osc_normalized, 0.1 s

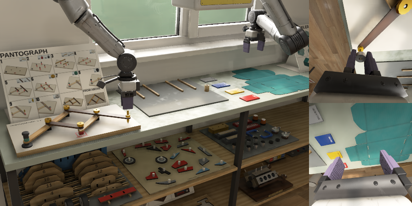R 165 -447 189, 0 0 -100, 0 -100 0, 94. L -48 418 104, 0 0 -100, 97 -26 0, 25. Base. Camera -1130 929 600, 80 -47 -38, -50 -87 2

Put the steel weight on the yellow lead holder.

[0.000, 0.000, 0.000, 0.000, 0.000, 0.000, -1.00, 0.002, -0.004, -0.021, 0.000, 0.000, 0.000, 0.99, 0.000, 0.000, 0.000]
